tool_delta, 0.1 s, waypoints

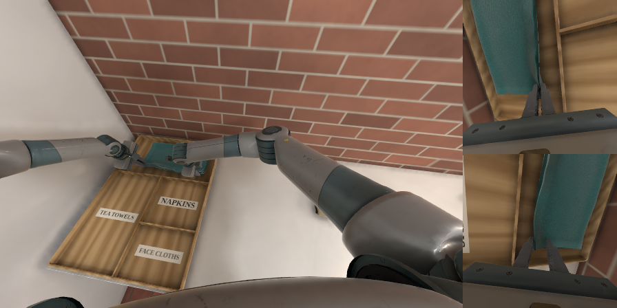R -171 734 486, 5 94 33, 14 -34 93, 34. L -473 735 528, 6 94 33, -15 34 -93, 7. Base. Head -7 51. Camera 1574, 0 78 63, 100 0 0

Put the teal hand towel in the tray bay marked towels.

R501504481506500500500 L500495480493499500527 B500499500
